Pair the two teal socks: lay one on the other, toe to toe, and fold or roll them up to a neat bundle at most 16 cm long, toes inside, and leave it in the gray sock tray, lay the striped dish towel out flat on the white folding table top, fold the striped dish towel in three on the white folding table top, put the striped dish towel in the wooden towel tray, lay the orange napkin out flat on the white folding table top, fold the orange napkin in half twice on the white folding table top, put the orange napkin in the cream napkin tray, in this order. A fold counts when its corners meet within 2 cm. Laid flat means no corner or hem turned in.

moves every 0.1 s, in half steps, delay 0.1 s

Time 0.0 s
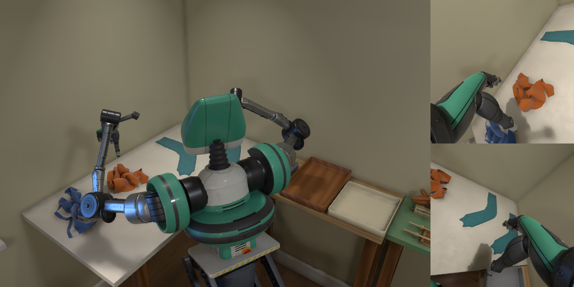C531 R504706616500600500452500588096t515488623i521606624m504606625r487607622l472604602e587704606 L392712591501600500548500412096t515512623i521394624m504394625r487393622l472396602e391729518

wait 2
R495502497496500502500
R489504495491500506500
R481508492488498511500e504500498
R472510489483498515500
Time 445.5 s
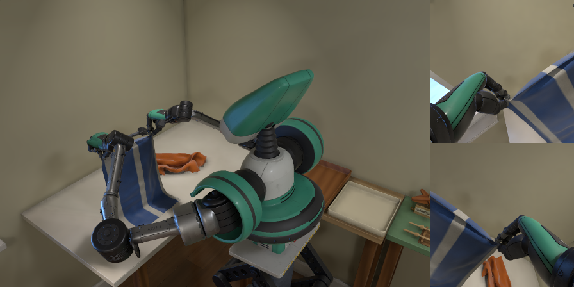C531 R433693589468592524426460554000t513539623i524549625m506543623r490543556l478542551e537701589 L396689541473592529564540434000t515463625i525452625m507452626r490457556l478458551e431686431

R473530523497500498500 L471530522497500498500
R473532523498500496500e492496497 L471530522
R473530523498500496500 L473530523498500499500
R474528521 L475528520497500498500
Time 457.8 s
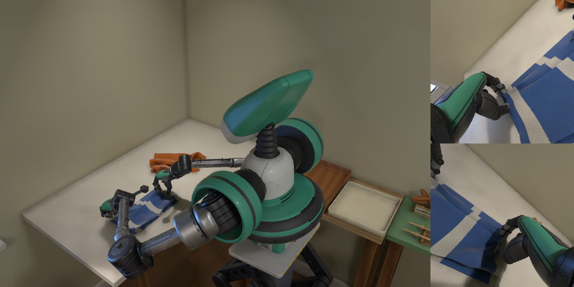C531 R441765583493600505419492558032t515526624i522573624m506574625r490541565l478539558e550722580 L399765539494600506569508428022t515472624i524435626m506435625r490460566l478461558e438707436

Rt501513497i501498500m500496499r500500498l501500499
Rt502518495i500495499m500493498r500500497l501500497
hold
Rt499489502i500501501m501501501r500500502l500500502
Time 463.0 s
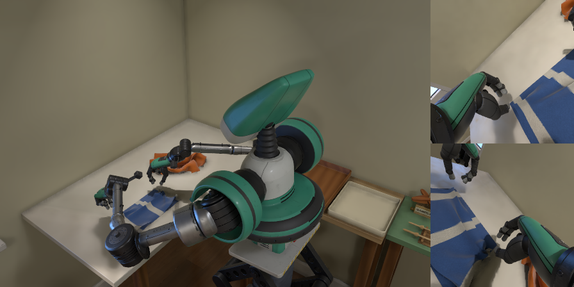C531 R435755589485599501403485517020t515529624i524564625m507564625r490540566l479539560e551714587 L395754544499600502570502429020t515470624i524435625m506434625r490460565l479461559e435702443

R502504501498466506500t500502500i500499500m500498500 L504506500495500497500t500502500
R502504501498466506500t501508498i499496499m500496499r500500498l500500498 L506506499495500497500
R502504501501464506500t500501500i500501500m500501500r500500501l501500500 L507504500497500498500
R501502498501464506500t500498501i500501501 L507502500497500498500
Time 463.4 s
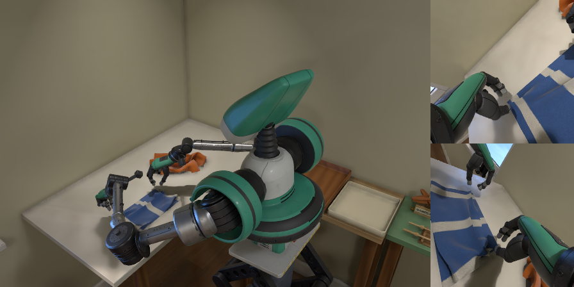C531 R435756589482598496402481491014t515533624i524562625m507561625r490540565l478539559e551712589 L396756544502600499570498429025t515473624i523433626m506433626r490460566l479461560e435702445

R501504498500464504500l500500501 L507504500496500495500i500500499
R501504498498464506500 L506504499496500495500
R502504501500466507500t500499500 L504504500497500498500
R503502499501470506500 L504504500497500498500
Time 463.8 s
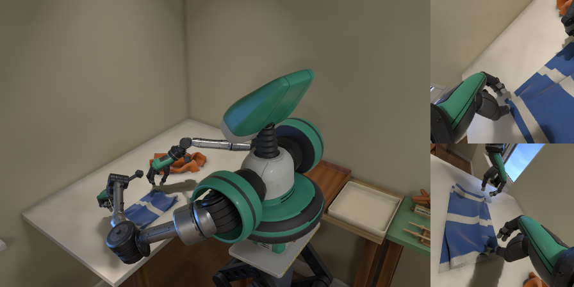C531 R435756588479597490410477462017t515531625i524563626m507563625r490540566l479539559e547712587 L398756544505600496570494429025t515473624i523433625m506433626r490460566l479461560e435702446

R503502499501478503500 L504504498
R501502498499484502500 L504502498498500499500
hold
R500498500500498500500
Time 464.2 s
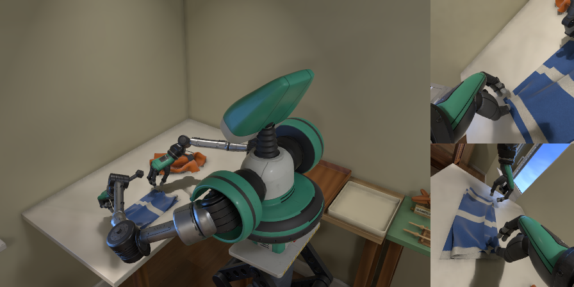C531 R435757588479597487417475450018t515530624i524563626m507563625r490540566l479539559e544712586 L399757543506600494570492429025t515473624i523433625m506433626r490460566l479461560e435703447

hold
hold
R498504499501500498500 L500502500
R498508499503500495500 L500508500
R498514499507500493500 L500512500499502497500
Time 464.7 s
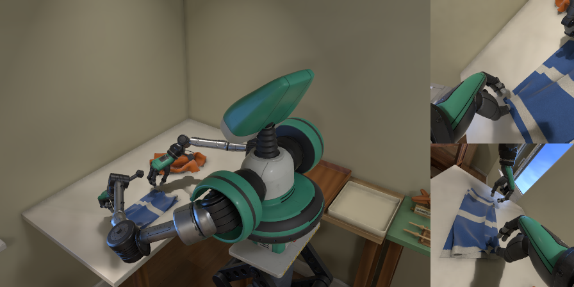C531 R435757588479597487418475449018t515530624i524563626m507563625r490540566l479539559e543711586 L399757544506600494570492429025t515473624i523433625m506433626r490460566l479461560e435703447

R498516499507500493500 L502514501
R499518497505500492500 L502516501
R499518497504500493500 L500518500
R498518499503500495500e490496501 L500516500
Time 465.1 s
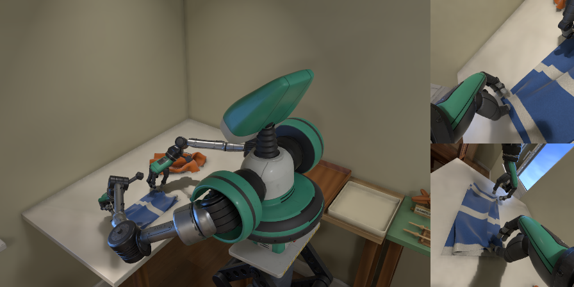C531 R435761588485598491417482448018t515530624i524563626m507563625r490540566l479539559e541711585 L399761544507600494569491428025t515473624i523433625m506433626r490460566l479461560e436704448

R500516500 L500514500
R500512500500500500500 L500510500
R500508500 L500506500
L501504498
